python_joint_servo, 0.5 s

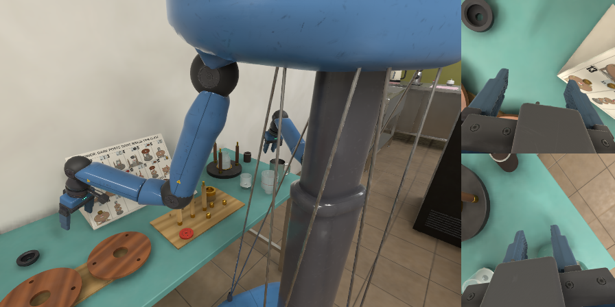R joints 5 10 105 1 -92 -1, 566 -256 146, 38 -2 -93, -6 -100 0, 37. L joints 59 14 93 3 -87 -8, 353 646 107, 22 26 -94, 78 -63 1, 84. Torso joints 662. Base. Camera -473 399 662, 84 -35 -41, -37 -93 1
right.servo_j([0.090, 0.173, 1.826, 0.013, -1.614, -0.023])
right.gripper.move(0.037)
left.servo_j([1.029, 0.236, 1.625, 0.052, -1.523, -0.132])
left.gripper.move(0.084)
torso.move(0.662)
base.move(0.000, 0.000, 0.000)

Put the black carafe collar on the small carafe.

left.servo_j([1.169, 0.459, 1.202, 0.024, -1.309, -0.068])
